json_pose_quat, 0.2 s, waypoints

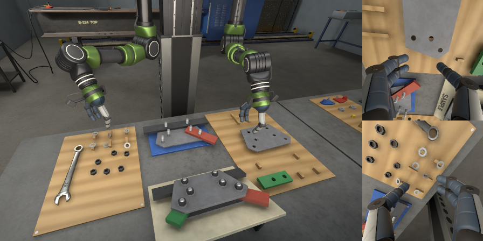R 355 -448 108, 0 -1 -100, -82 -58 1, 55, tips 0 -37 146, 12 35 146, -12 35 146. L 513 116 99, 0 0 -100, 100 -3 0, 56, tips 0 38 145, 12 -36 147, -12 -35 146. Base. Camera 927 -318 537, -73 25 -63, 29 96 4
{"right": {"position": [0.355, -0.448, 0.108], "rotation": [0.004, 0.887, -0.461, 0.001], "gripper": 0.055, "thumb": [0.000, -0.037, 0.146], "index": [0.012, 0.035, 0.146], "middle": [-0.012, 0.035, 0.146]}, "left": {"position": [0.513, 0.116, 0.099], "rotation": [0.001, 0.717, 0.697, 0.000], "gripper": 0.056, "thumb": [0.000, 0.038, 0.145], "index": [0.012, -0.036, 0.147], "middle": [-0.012, -0.035, 0.146]}, "base": [0.000, 0.000, 0.000]}

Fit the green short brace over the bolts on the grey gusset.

{"right": {"position": [0.354, -0.450, 0.108], "rotation": [0.002, 0.887, -0.461, 0.000], "thumb": [0.000, -0.036, 0.146], "index": [0.012, 0.035, 0.147], "middle": [-0.012, 0.035, 0.147]}, "left": {"position": [0.513, 0.114, 0.100], "rotation": [0.000, 0.717, 0.697, 0.001], "thumb": [0.000, 0.037, 0.145]}, "base": [0.000, -0.001, 0.000]}
